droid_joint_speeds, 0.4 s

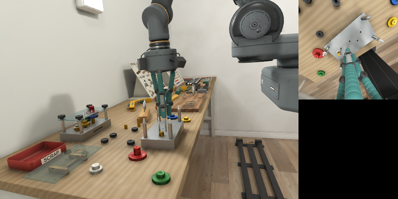R joints -32 41 18 135 -8 31 -24, 447 42 894, 0 0 -100, 11 -99 0, 14. Torso joints 742. Base. Camera 268 638 1062, 35 -92 -19, -94 -34 -8

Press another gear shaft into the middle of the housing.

[0.31, -0.15, -0.17, -0.43, -0.20, 0.70, -0.35, 0.85, 0.000, 0.000, 0.000, 0.000]
